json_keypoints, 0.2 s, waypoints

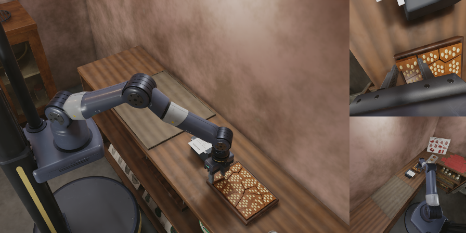R 509 -440 47, 0 -1 -100, 100 9 0, 50. Base. Camera -22 -1029 1130, 36 63 -69, 87 -49 0
{"arm": {"points": [509.2, -438.5, 166.9, 474.0, -442.8, 47.0, 543.9, -436.6, 46.8]}, "base": [0.0, 0.0, 0.000]}

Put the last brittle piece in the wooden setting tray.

{"arm": {"points": [511.2, -437.7, 165.8, 478.1, -441.7, 45.9, 543.6, -435.9, 45.7]}}
